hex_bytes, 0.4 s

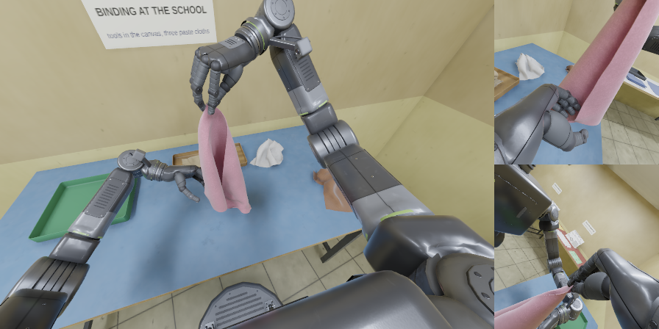R -77 171 324, -43 87 -25, -54 -47 -70, 0, tips 11 43 125, 22 46 124, 3 52 126, -12 47 122, -28 49 110. L -138 451 300, 62 50 -60, -69 0 -72, 36, tips 15 -22 124, 21 -72 125, 4 -72 125, -13 -73 121, -28 -75 109. Base. Camera 664, 0 73 69, 100 0 0

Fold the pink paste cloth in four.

800800800800800800FFF8008008008008008008008008008008008008008008008008008008008008009FA800800800800800800800800800800800800800800800800800800
